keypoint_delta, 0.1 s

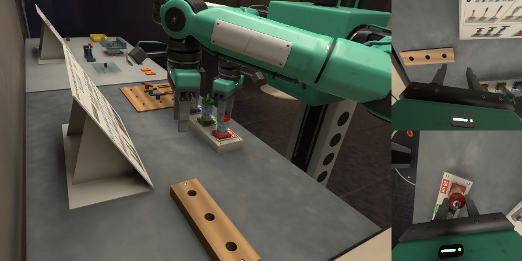R 114 356 764, 0 100 0, -53 0 -85, 40. L -14 268 537, 0 100 0, -22 0 97, 49. Base. Camera 453, 3 48 88, 100 -7 0

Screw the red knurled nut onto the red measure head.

R498501499515499510487500493 L500500500500500500500500500 B500500500
